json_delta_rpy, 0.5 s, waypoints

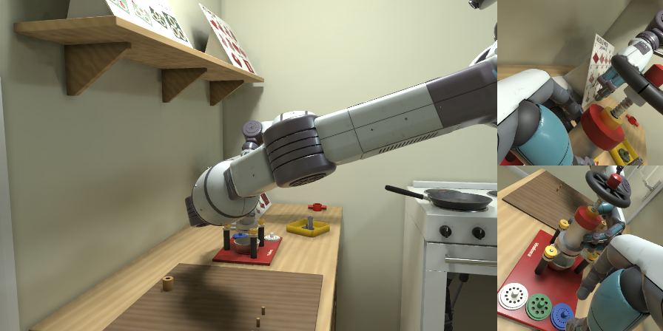R 837 -313 167, 0 0 -100, -5 100 0, 15, tips 22 33 153, 23 83 155, 9 54 93. L 782 -124 150, -53 -78 -34, -83 56 0, 41, tips 21 -27 153, 33 -89 155, 8 -88 154. Base. Camera 281 1089 457, 37 -92 -12, -93 -37 -1

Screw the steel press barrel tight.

{"right": {"position": {"x": -1.5, "y": -0.2, "z": 0.9}, "thumb": {"thumb_x": -0.1, "thumb_y": 0.0, "thumb_z": -0.1}, "index": {"index_x": -0.1, "index_y": 0.2, "index_z": 0.0}, "middle": {"middle_x": 0.0, "middle_y": -0.1, "middle_z": -0.2}}, "left": {"position": {"x": -1.1, "y": -0.2, "z": 0.9}, "rotation": {"roll": -0.1, "pitch": 0.0, "yaw": 0.0}, "grip": 0.46, "thumb": {"thumb_x": 0.1, "thumb_y": 7.5, "thumb_z": 0.2}, "index": {"index_x": 0.2, "index_y": -8.1, "index_z": -0.1}, "middle": {"middle_x": 0.4, "middle_y": -7.8, "middle_z": 0.2}}, "base": {"forward": 0.0, "left": 0.1, "turn_left": 0.0}}
